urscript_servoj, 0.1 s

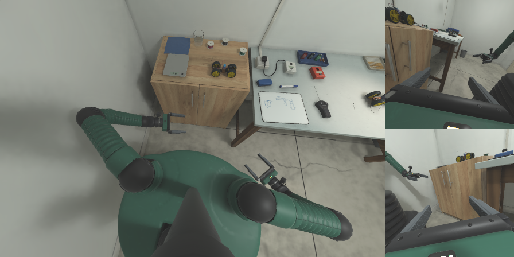R joints 95 99 12 79 33 76 10, 277 -361 668, 67 73 -14, 74 -68 3, 110. L joints 61 87 29 100 38 50 20, 420 142 733, 25 -93 -27, -96 -27 2, 110. Torso joints 590. Base. Camera 86 10 1551, 35 7 -93, 20 -98 0
servoj([1.6603, 1.7268, 0.2165, 1.3820, 0.5845, 1.3315, 0.1678]) # right
rq_move(0) # right
servoj([1.0714, 1.5142, 0.5048, 1.7537, 0.6627, 0.8729, 0.3566]) # left
rq_move(0) # left
set_torso([0.590])
set_base([0.000, 0.000, 0.0000])

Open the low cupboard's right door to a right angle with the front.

servoj([1.6622, 1.7168, 0.2171, 1.3931, 0.5846, 1.3303, 0.1680]) # right
servoj([1.0728, 1.5090, 0.5092, 1.7592, 0.6621, 0.8696, 0.3604]) # left
set_torso([0.570])
